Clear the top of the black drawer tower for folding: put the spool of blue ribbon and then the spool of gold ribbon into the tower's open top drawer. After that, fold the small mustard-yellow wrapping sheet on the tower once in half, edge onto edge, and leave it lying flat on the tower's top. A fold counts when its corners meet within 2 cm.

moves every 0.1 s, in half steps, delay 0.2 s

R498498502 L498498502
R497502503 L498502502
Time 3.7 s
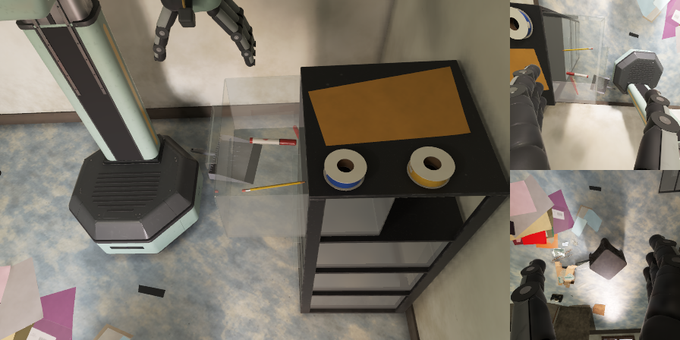C554 R361627338500600500600500498126t500425645i523574647m500574647r477574647e303541385 L473601381500600499400500502126t500576645i523426647m500426647r477426647e467523456

R497514503e504518499 L497514503e499516494
R498530502e504534501 L497528503e499532496
R498542502e506546499 L498540502e501544496
R498550502e503550497 L498550502e505546495
R497546503e503548497 L498548502e503544495
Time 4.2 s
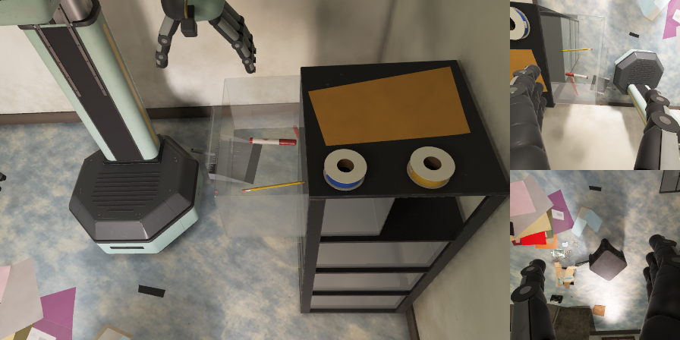C554 R361632338500600500600500498126t500425645i523574647m500574647r477574647e303545385 L473606381500600499400500502126t500576645i523426647m500426647r477426647e467527456

R497542503e504544499 L497540503e501542496
R497538503e504542501 L497536503e499540496
R497536505e504542501 L497536503e499540496
R498536502e506542501 L498536502e499540496
R498536502e506542501 L498536502e499540496
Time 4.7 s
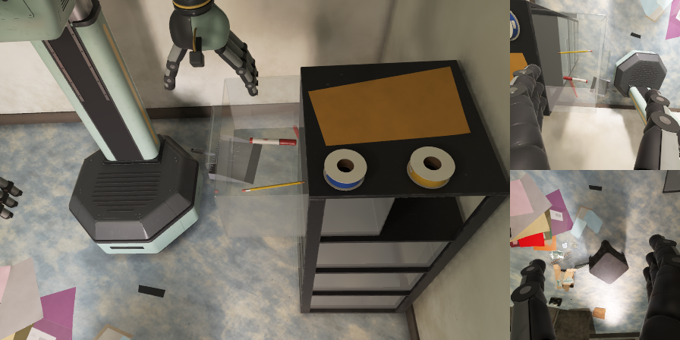C554 R361645338500600500600500498126t500425645i523574647m500574647r477574647e302557385 L473619381500600499400500502126t500576645i523426647m500426647r477426647e467539456

R498540502e506546499 L498540502e499542496
R498538502e504544501 L498536502e499540496
R498528502e507536503 L497526503e495536495
R497512503e507522505 L497512503e495522495
hold
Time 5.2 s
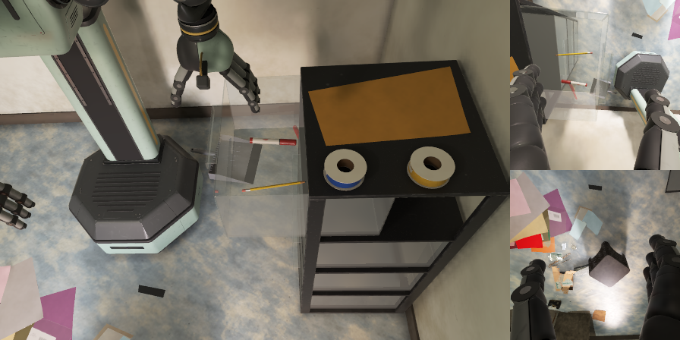C554 R361655338500600500600500498126t500425645i523574647m500574647r477574647e303568385 L473629381500600499400500502126t500576645i523426647m500426647r477426647e467550456

hold
hold
R498502502
L498500502t500499500i500501500m500501500r500501500
L504502501500496500500t500496500i500504500m500504500r500504500
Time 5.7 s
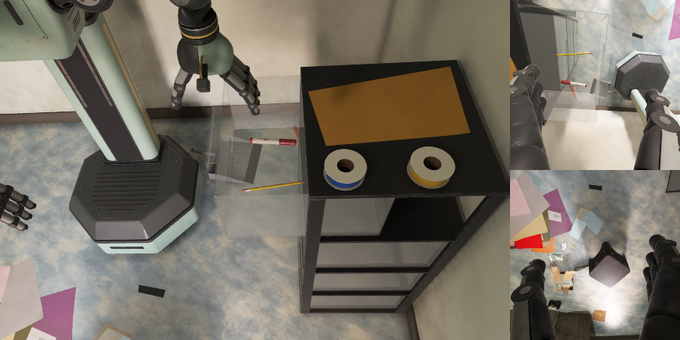C554 R361656338500600500600500498126t500425645i523574647m500574647r477574647e303570385 L473630381500600499400500502126t500576645i523426647m500426647r477426647e467552456

L516504499498492498500t500492500i500508500m500508500r500508500e497496495
L534508495498484498500t500490500i500510500m500510500r500510500e490488492
L549512491498476498500t500496501i500501500m500501500r500501500e484486485
L561518487495470497500t500503500i500499500m500499500r500499500e494496481
L566520486495466497500t500501500i500502500m500502500r500502500
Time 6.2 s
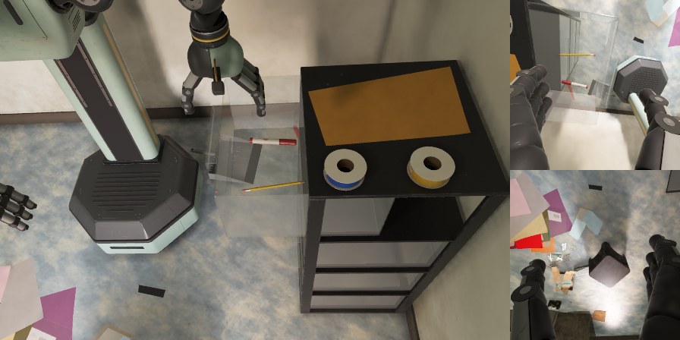C554 R361656338500600500600500498126t500425645i523574647m500574647r477574647e303570385 L478632380500600499400500492114t500567645i523435647m500435647r477435647e466551455

L573520486495464497500t500497499
L573522488495466495500
L571520487495466495500t500496500i500502500m500502500r500502500
L571520487495464497500t500492502i500504501m500504501r500504501
L571520487495464497500t500502500i500499500m500499500r500499500
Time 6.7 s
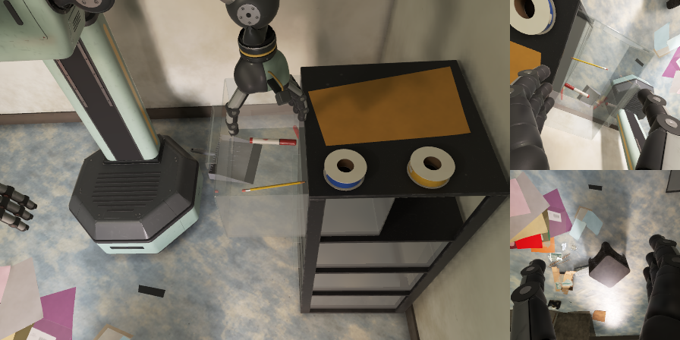C554 R361656338500600500600500498126t500425645i523574647m500574647r477574647e303570385 L498638375503600495408501462111t500566645i523437647m500437647r477437647e467554450

L573520486495464495500t500499499i500500499m500500499r500500499
L573520486495464495500t500495500i500502500m500502500r500502500
L571520487495466497500t500501499i500499499m500499499r500499499
L567520488495466497500t500501500i500499500m500499500r500499500
L561518487495470495500
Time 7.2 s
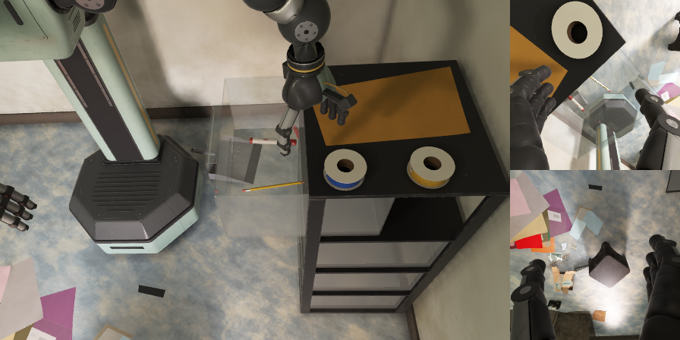C554 R361656338500600500600500498126t500425645i523574647m500574647r477574647e303570385 L518644371508599493426501433105t500562646i523439647m500439647r477439647e471560441

L549514489495476495500
L532508495497484497500
L516502499498492498500
hold
hold
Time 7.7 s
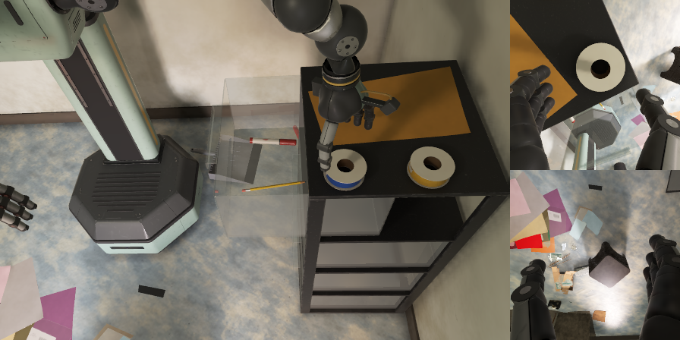C554 R361656338500600500600500498126t500425645i523574647m500574647r477574647e302570385 L532648368511599493442500418109t500564645i523438647m500438647r477438647e472567431

hold
hold
L497496505
L495496505500498500500
hold
L497496503
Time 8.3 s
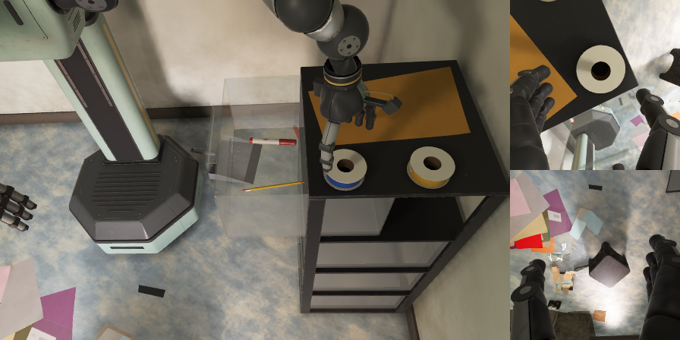C554 R361656338500600500600500498126t500425645i523574647m500574647r477574647e302570385 L532648368511599492443500418109t500564645i523438647m500438647r477438647e473568431

hold
hold
L500504500
L502512498500502500500
L505522493
L506530489
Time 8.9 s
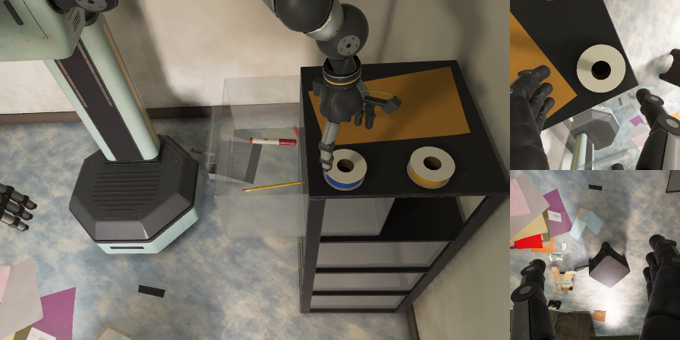C554 R361656338500600500600500498126t500425645i523574647m500574647r477574647e303570385 L532648368511599492443500418109t500564645i523438647m500438647r477438647e473568431

L506536489
L505536493
L502532498
L498526502
L497516503
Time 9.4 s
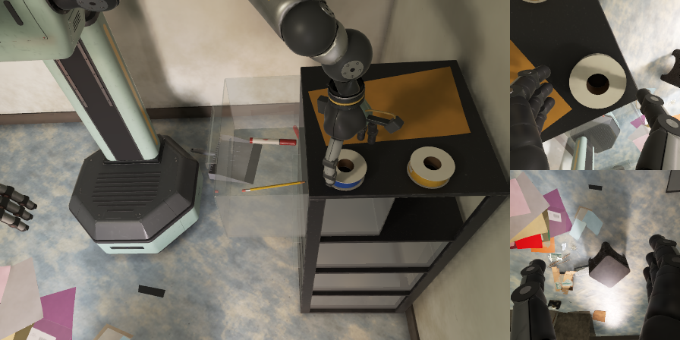C554 R361656338500600500600500498126t500425645i523574647m500574647r477574647e302570385 L534658365511599493442500418109t500564645i523438647m500438647r477438647e474574427

L498508502
L498502502
hold
hold
hold
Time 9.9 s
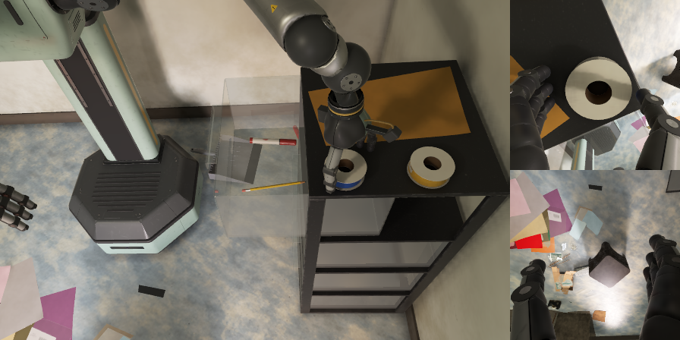C554 R361656338500600500600500498126t500425645i523574647m500574647r477574647e302570385 L535662365511599492442500418109t500564645i523438647m500438647r477438647e475575427

L497498503
L497502503
L497504503
L498504502
L498504502
L497504503
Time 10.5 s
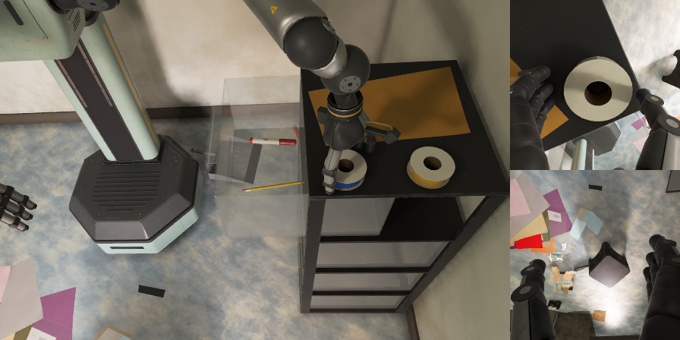C554 R361656338500600500600500498126t500425645i523574647m500574647r477574647e302570385 L534663365511599492442500418109t500564645i523438647m500438647r477438647e475575427

L497504503
L498504502
L499504504
L497504505
L497496503
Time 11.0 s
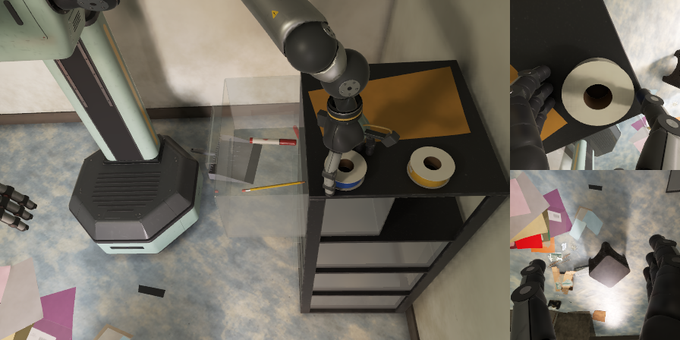C554 R361656338500600500600500498126t500425645i523574647m500574647r477574647e302570385 L535665365511599492442500418109t500564645i523438647m500438647r477438647e475576427

hold
L498498502
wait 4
L498492502r500501500
L498490502
L498490502
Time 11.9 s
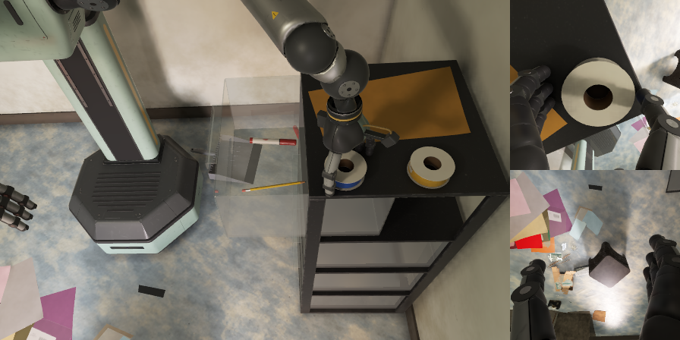C554 R361656338500600500600500498126t500425645i523574647m500574647r477574647e303570385 L535665365511599492442500418109t500564645i523438647m500438647r477438647e475576427

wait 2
Lt500498500i500501500m500501500r500502500
Lt500495500i500505500m500505500r500505500
Lt500492500i500508500m500508500r500508500
Lt500489500i500511500m500511500r500510500
Li500511500m500511500r500511500
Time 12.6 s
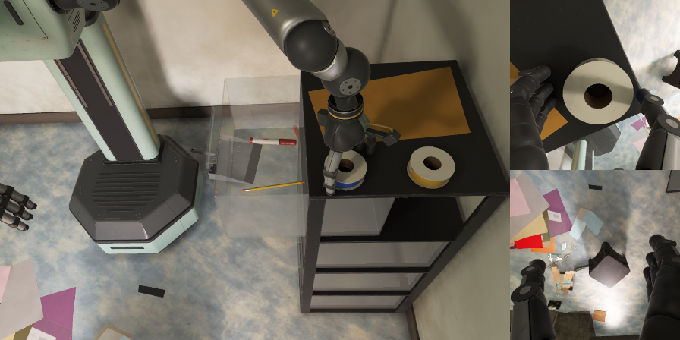C554 R361656338500600500600500498126t500425645i523574647m500574647r477574647e302570385 L535664365511599492442500418106t500563645i523439647m500439647r477440647e475576427

Lt500493500i500512500m500512500r500512500
Lt500495500i500511500m500511500r500511500
Lt500494500i500505500m500505500r500505500
Lt500505500i500504500m500499500r500504500
Lt500501500i500501500m500502500r500501500
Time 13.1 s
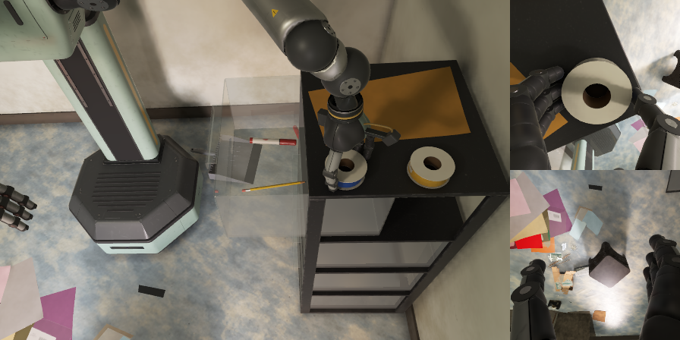C554 R361656338500600500600500498126t500425645i523574647m500574647r477574647e302570385 L535664365511599492442500418081t500553645i523455647m500454647r477456647e475576427

Lt500496500i500502500m500504500r500502500
Lt500488500i500506500m500509500r500506500
hold
Lt500489500i500506500m500510500r500507500
Lm500511499
Lr500506499
hold
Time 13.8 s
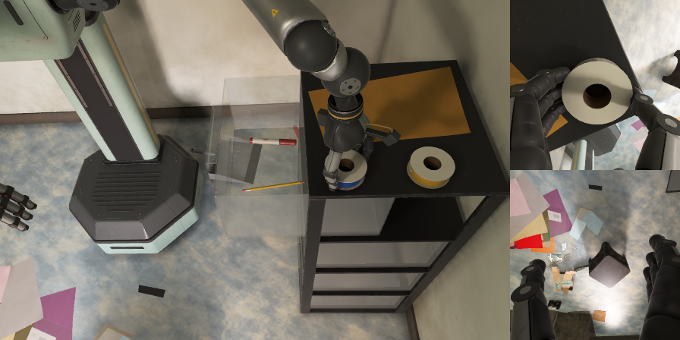C554 R361656338500600500600500498126t500425645i523574647m500574647r477574647e302570385 L535664365511599492442500418078t500552645i523462647m500456647r477461647e475576427

Lt500489499
hold
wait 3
L495488505
L491476508
L484460512500502498500
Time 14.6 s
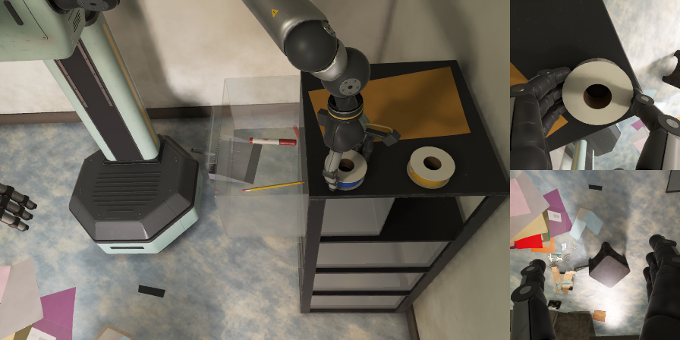C554 R361656338500600500600500498126t500425645i523574647m500574647r477574647e302570385 L535664365511599492442500418078t500552644i523462647m500456647r477461646e475576427

L477448517
L467450530500506500500
L458460544500512502500
L448480562500520500500e503466579
L438494575500526500500e502470594
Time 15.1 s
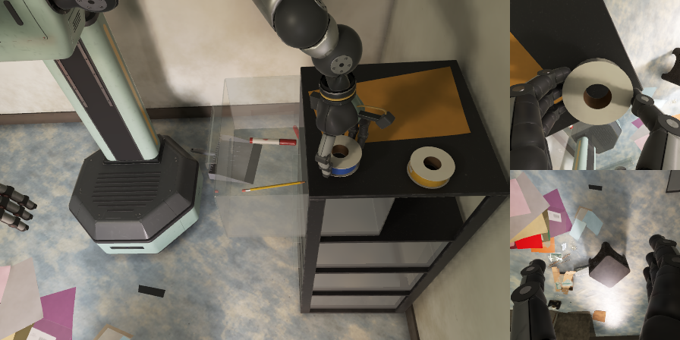C554 R361656338500600500600500498126t500425645i523574647m500574647r477574647e302570385 L530654368512599492441500420078t500552644i523462647m500456647r477461646e474569434

L434500582500528502500e500480596
L432500584500528502500
L431502587500530500500
L432502584500530500500e487492591
L432504584502530502500e482494586
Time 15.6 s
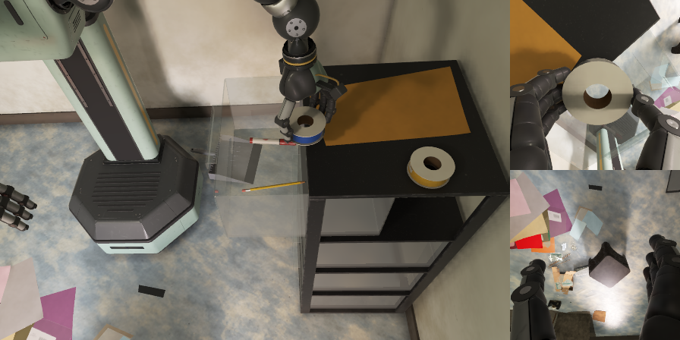C554 R361656338500600500600500498126t500425645i523574647m500574647r477574647e303570385 L514653388509599489424500435078t500552644i523462647m500456647r477461646e474562461

L436508581502528502500
L445524569500524502500
L462542549500516500500
L477568527500510500500
L492586510
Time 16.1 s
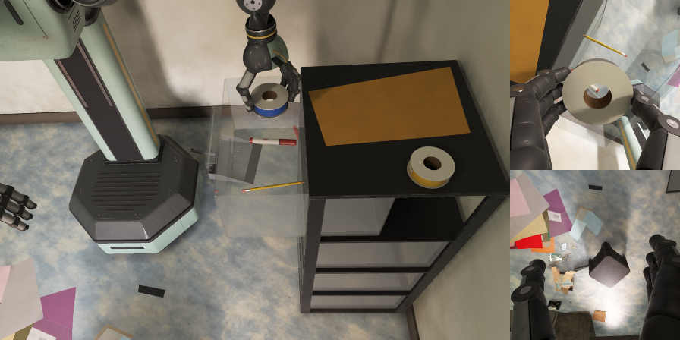C554 R361656338500600500600500498126t500425645i523574647m500574647r477574647e303570385 L497657409506599487410500457078t500552644i523462647m500456647r477461646e467559485

L497596505
L498594502e533534464
L497594503500500500500
L497594503
L497592503
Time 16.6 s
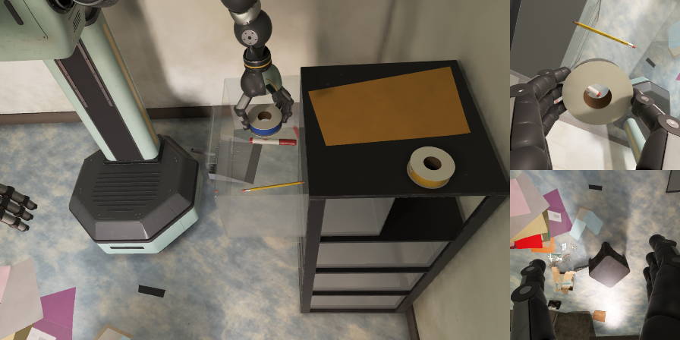C554 R361656338500600500600500498126t500425645i523574647m500574647r477574647e303570385 L494680412505599487408500461078t500552644i523462647m500456647r477461646e474567482

L497586505
L498574502
L498560502
L498548502
L497540503
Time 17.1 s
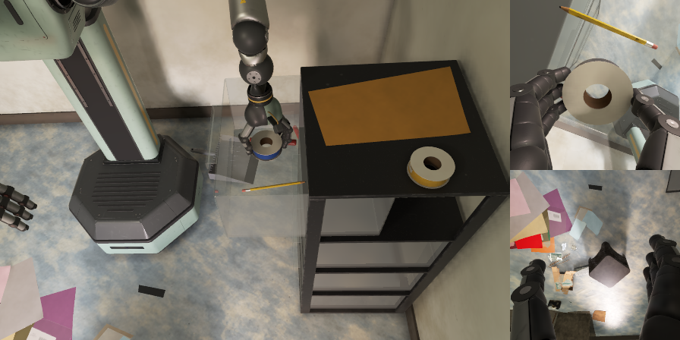C554 R361656338500600500600500498126t500425645i523574647m500574647r477574647e303570385 L494705412505599487408500461078t500552644i523462647m500456647r477461646e482579473

L498528502
L498518502
L498506500
hold
hold
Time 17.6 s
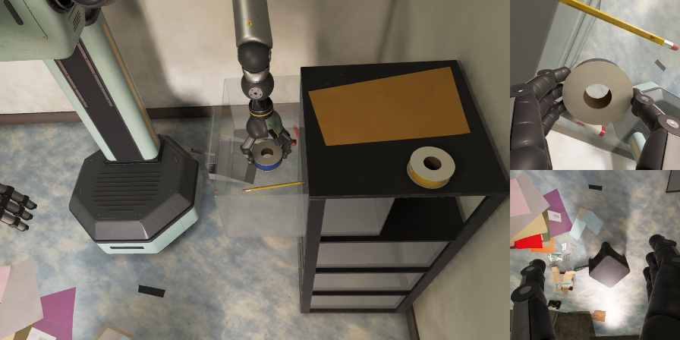C554 R361656338500600500600500498126t500425645i523574647m500574647r477574647e303570385 L494716413506599487408500461078t500552644i523462647m500456647r477461646e485585469

hold
hold
hold
L500496500
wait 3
L498500502
L498502502
L498504502
L498506502
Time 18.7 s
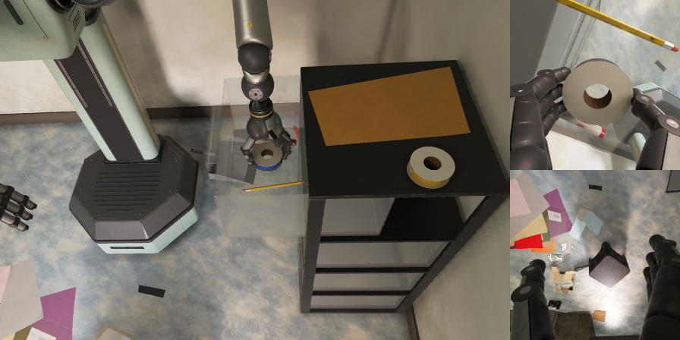C554 R361656338500600500600500498126t500425645i523574647m500574647r477574647e303570385 L494716412506599487408500461078t500552644i523462647m500456647r477461646e485586469

L498506502
L500506502
L498504502
L498504502
L497506503
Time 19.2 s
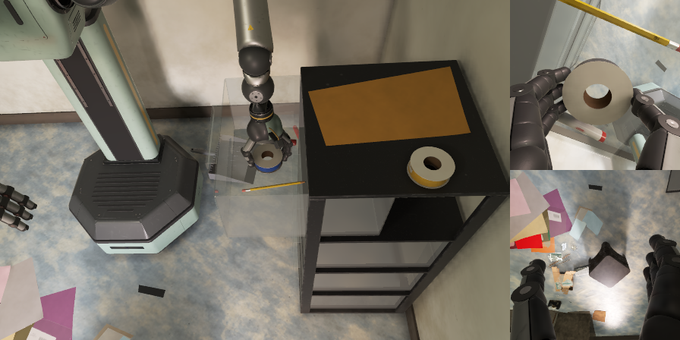C554 R361656338500600500600500498126t500425645i523574647m500574647r477574647e303570385 L494718412506599487408500461078t500552644i523462647m500456647r477461646e485587468

L498496502
hold
L498498500
hold
hold
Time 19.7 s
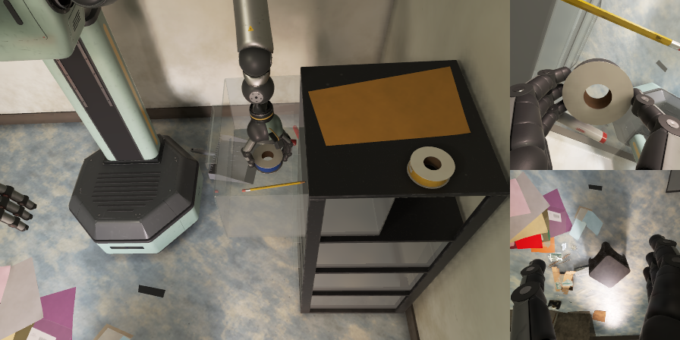C554 R361656338500600500600500498126t500425645i523574647m500574647r477574647e303570385 L494718413506599487408501461078t500552644i523462647m500456646r477462646e485587468

hold
L498496502t500490501i500503499m500507500r500504500
L498494502t500496501i500501500m500503500r500502500
Lt500501500i500499500m500499500r500499500
hold
Lt500501500i500499500m500499500r500499500
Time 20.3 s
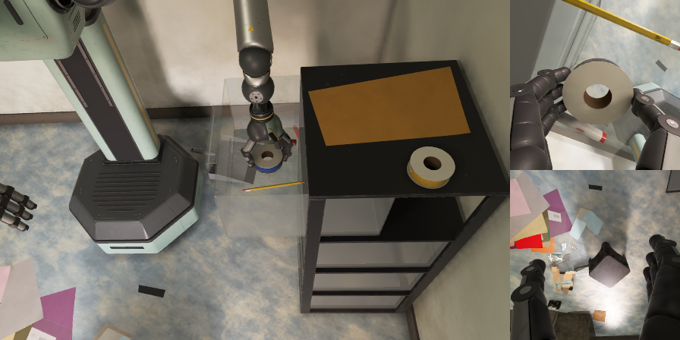C554 R361656338500600500600500498126t500425645i523574647m500574647r477574647e303570385 L494718413506599487408500461079t500552645i523462647m500455646r477461646e485587468

Lt500501500i500498500m500499500r500499500
Lt500502500i500497500m500497500r500497500
Lt500505500i500492500m500494500r500492500
Lt500507500i500486500m500491500r500486500
Lt500508500i500484500m500491500r500486500
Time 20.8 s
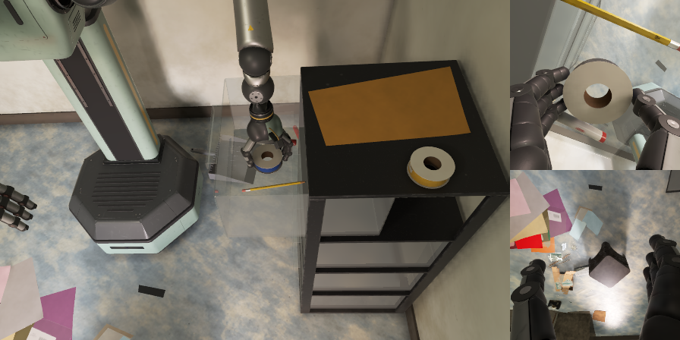C554 R361656338500600500600500498126t500425645i523574647m500574647r477574647e303570385 L494718412506599487408500461084t500555645i523460647m500453646r477459646e485587468

Lt500504500r500490500
Lt500501500
Lt500498500
L498496500t500498500
L498490500
L498478500
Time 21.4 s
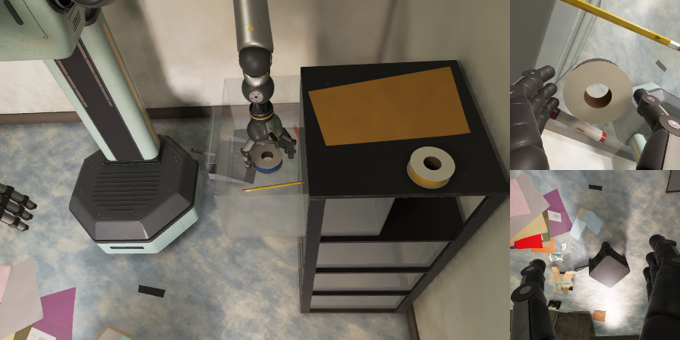C554 R361656338500600500600500498126t500425645i523574647m500574647r477574647e303570385 L494718412506599487408500461099t500560645i523443647m500443647r477444647e485587468

L498462502500498500500
L500446502
L498432500
L500418500
L498406500
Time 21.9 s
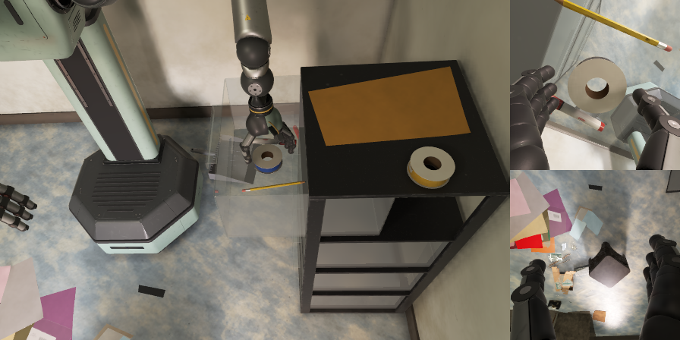C554 R361656338500600500600500498126t500425645i523574647m500574647r477574647e303570385 L494711412506599487408500460098t500559645i523443647m500443647r477444647e483582471

L500398500e470452533
L498396502e468456533
L498396502e467456528
L500396500e466456524
L500400500e465460518
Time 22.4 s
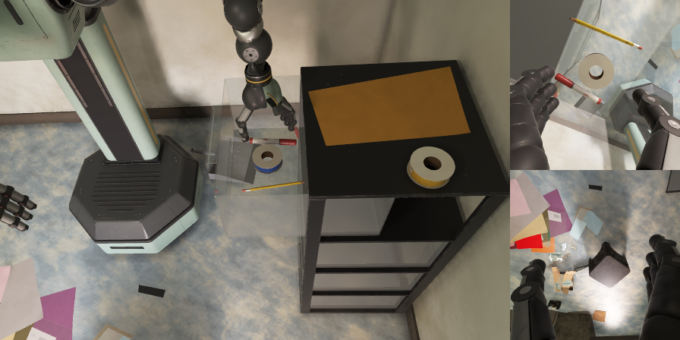C554 R361656338500600500600500498126t500425645i523574647m500574647r477574647e303570385 L494685412506599487408500460098t500559645i523443647m500443647r477444647e475568480

L505402497e468464513
L515412493500496500500t500502500i500498500m500498500r500498500
L535434480497490497500t500505500i500495500m500495500r500494500
L554458468495486495500r500495500
L573474458494482493500
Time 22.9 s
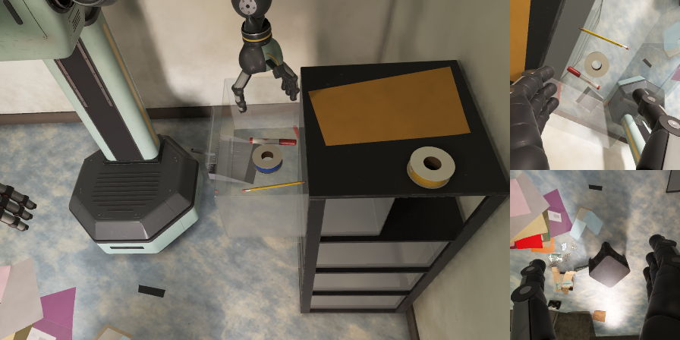C554 R360656338500600500600500498126t500425645i523574647m500574647r477574647e303570385 L496658411506599487409500459098t500559645i523443647m500443647r477443647e465557486

L582486454492480491500
L586490453492478490500
L586488453492478490500
L586486453492478490500
L584488453492478490500
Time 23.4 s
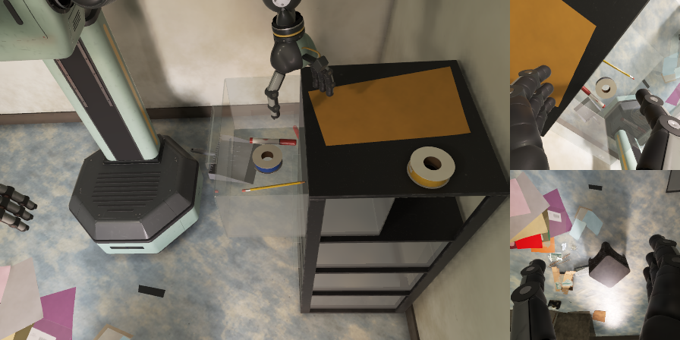C554 R361656338500600500600500498126t500425645i523574647m500574647r477574647e303570385 L516651400515597483417503444107t500563645i523438647m500439647r477439647e470558476

L586488453492478490500
L588488450492478490500
L584488453492478490500
L586488453491478488500
L586488453491480488500
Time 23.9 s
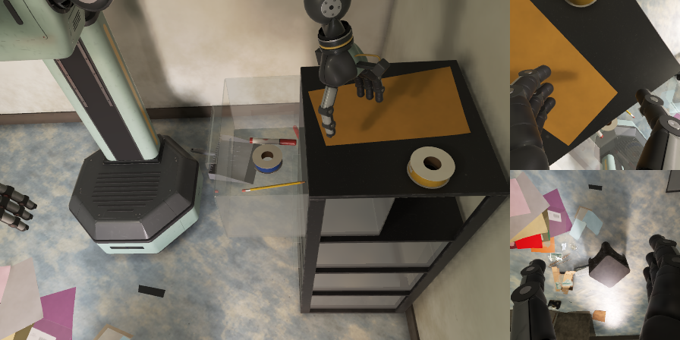C554 R361656338500600500600500498126t500425645i523574647m500574647r477574647e303570385 L541648387527594481431505428107t500564645i523438647m500439647r477439647e476564459

L584488455490480490500
L579488458492480490500
L574488462492480490500
L556490467494484491500
L538492477494490493500
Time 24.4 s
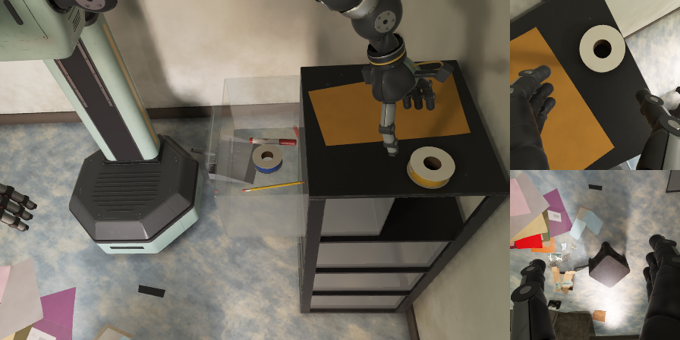C554 R361656338500600500600500498126t500425645i523574647m500574647r477574647e302570385 L564646374538590481446505416107t500564645i523438647m500439647r477439647e477573437

L518492490
hold
hold
hold
hold
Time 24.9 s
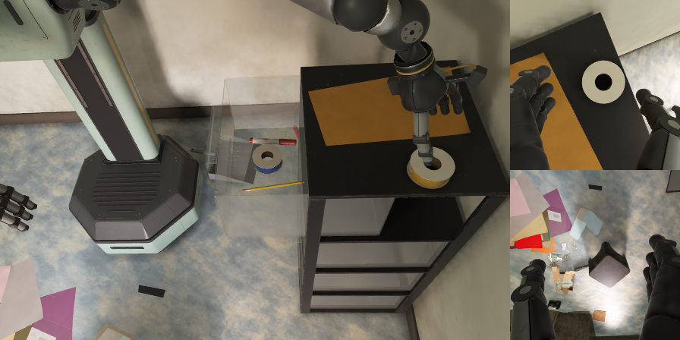C554 R361656338500600500600500498126t500425645i523574647m500574647r477574647e302570385 L574644368544588481454504411107t500564645i523438647m500439647r477439647e476580425

hold
L495498503
hold
hold
hold
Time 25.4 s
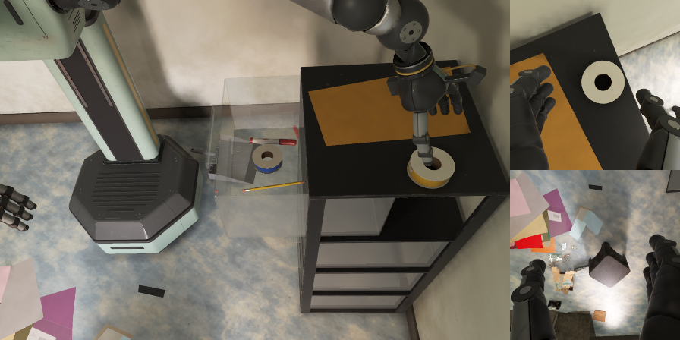C554 R361656338500600500600500498126t500425645i523574647m500574647r477574647e302570385 L574644368544588481454504412107t500564645i523438647m500439647r477439647e476580426

L498506500500500502500
L501516496
L504532489501500504500
L507542486501502504500
L506548489501502504500
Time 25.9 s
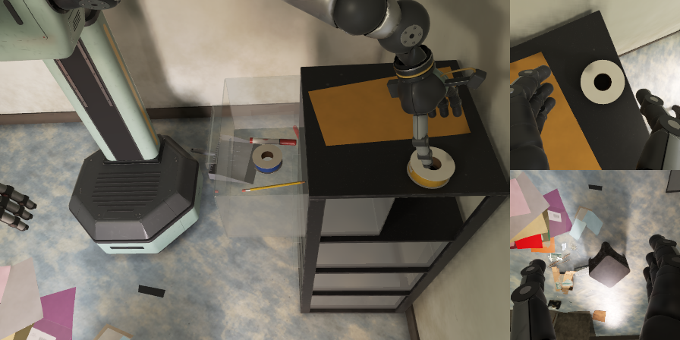C554 R361656338500600500600500498126t500425645i523574647m500574647r477574647e302570385 L574646368543588481453504412107t500564645i523438647m500439647r477439647e476582424

L503544493
L500538500
L497530503
L495522505
L495514503
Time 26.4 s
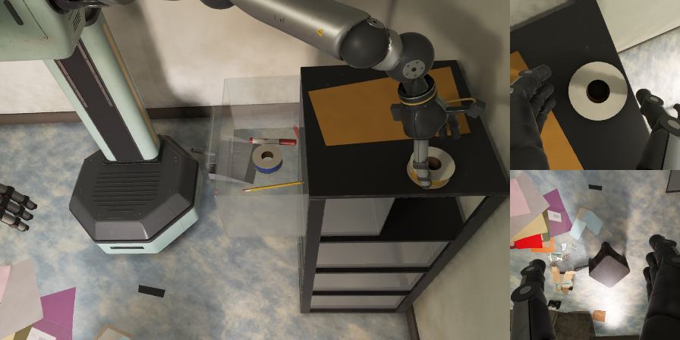C554 R361656338500600500600500498126t500425645i523574647m500574647r477574647e302570385 L576659364540590482452503412107t500564645i523438647m500439647r477439647e477592418

hold
L497498503
hold
hold
hold
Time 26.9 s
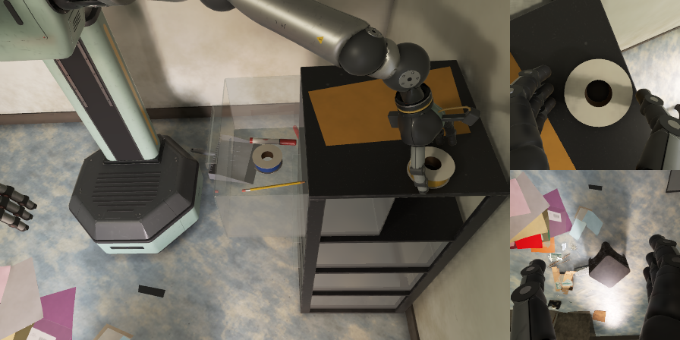C554 R361656338500600500600500498126t500425645i523574647m500574647r477574647e302570385 L576663364540590481452503412107t500564645i523438647m500439647r477439647e477594419

hold
L495496505
hold
L495496505
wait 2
Lt500494500i500502500m500504500r500503500
Lt500490500i500506500m500507500r500507500
